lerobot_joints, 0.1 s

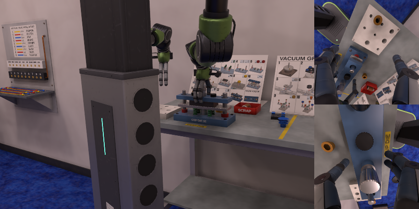R joints -52 9 83 -24 -63 -140, 413 144 104, -4 -2 -100, -96 -29 4, 82, tips 0 -50 145, 12 49 147, -12 49 147. L joints 17 -23 127 -19 -68 -151, 352 337 179, 1 0 -100, 72 69 1, 124, tips 0 72 146, 12 -70 147, -12 -70 147. Torso joints 834. Base. Camera -558 -728 387, 61 76 -23, 77 -63 -5
{"right_j1.pos": -51.9, "right_j2.pos": 9.4, "right_j3.pos": 83.2, "right_j4.pos": -23.6, "right_j5.pos": -62.8, "right_j6.pos": -139.9, "right_grip.pos": 65, "right_thumb_x.pos": 0.0, "right_thumb_y.pos": -49.8, "right_thumb_z.pos": 145.4, "right_index_x.pos": 11.5, "right_index_y.pos": 48.8, "right_index_z.pos": 146.5, "right_middle_x.pos": -11.5, "right_middle_y.pos": 48.9, "right_middle_z.pos": 146.7, "left_j1.pos": 16.7, "left_j2.pos": -23.3, "left_j3.pos": 127.1, "left_j4.pos": -18.5, "left_j5.pos": -67.8, "left_j6.pos": -151.4, "left_grip.pos": 99, "left_thumb_x.pos": 0.0, "left_thumb_y.pos": 71.6, "left_thumb_z.pos": 145.8, "left_index_x.pos": 11.5, "left_index_y.pos": -70.0, "left_index_z.pos": 146.8, "left_middle_x.pos": -11.5, "left_middle_y.pos": -69.7, "left_middle_z.pos": 147.0, "t1.pos": 834.5, "forward.pos": 0.0, "left.pos": 0.0, "turn_left.pos": 0.0}

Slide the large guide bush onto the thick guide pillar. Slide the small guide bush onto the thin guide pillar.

{"right_j1.pos": -52.0, "right_j2.pos": 9.5, "right_j3.pos": 88.0, "right_j4.pos": -22.8, "right_j5.pos": -67.3, "right_j6.pos": -141.9, "right_grip.pos": 65, "right_thumb_x.pos": 0.0, "right_thumb_y.pos": -50.6, "right_thumb_z.pos": 145.3, "right_index_x.pos": 11.5, "right_index_y.pos": 48.9, "right_index_z.pos": 146.7, "right_middle_x.pos": -11.5, "right_middle_y.pos": 48.9, "right_middle_z.pos": 146.7, "left_j1.pos": 21.9, "left_j2.pos": -23.0, "left_j3.pos": 126.2, "left_j4.pos": -18.8, "left_j5.pos": -67.3, "left_j6.pos": -150.9, "left_grip.pos": 82, "left_thumb_x.pos": 0.0, "left_thumb_y.pos": 60.6, "left_thumb_z.pos": 145.8, "left_index_x.pos": 11.5, "left_index_y.pos": -58.0, "left_index_z.pos": 146.8, "left_middle_x.pos": -11.5, "left_middle_y.pos": -58.7, "left_middle_z.pos": 147.0, "t1.pos": 834.5, "forward.pos": -0.2, "left.pos": 0.0, "turn_left.pos": 0.0}
